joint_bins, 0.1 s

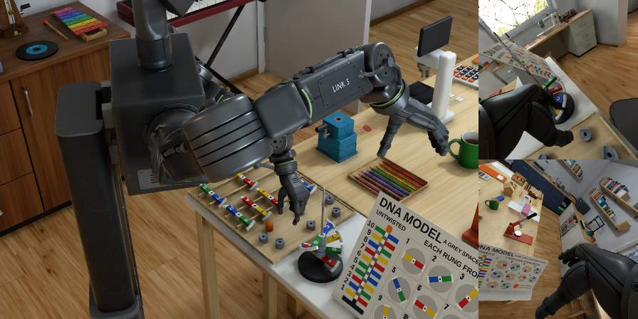R joints -7 126 25 120 102 -57 48, 460 -273 608, 0 0 -100, 100 0 0, 81, tips 13 -10 103, 18 89 104, 3 89 105, -11 90 102, -24 88 86. L joints 17 51 -57 99 77 -40 -34, 353 155 116, -20 -10 -98, -47 88 0, 28, tips 12 -11 104, 13 -67 105, 6 -37 62, -9 -34 55, -18 -33 50. Torso joints 900. Base. Camera 28 -1148 1266, 12 80 -58, 98 -18 -4

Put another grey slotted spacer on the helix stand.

128 128 128 128 128 128 128 255 128 128 128 128 128 128 128 128 128 128 128 128 128 128 128 126 125 127 116 139 120 105 90 128 128 128 128 128 128 128 128 128 128 128 128 128 128 128 128 128 128 128
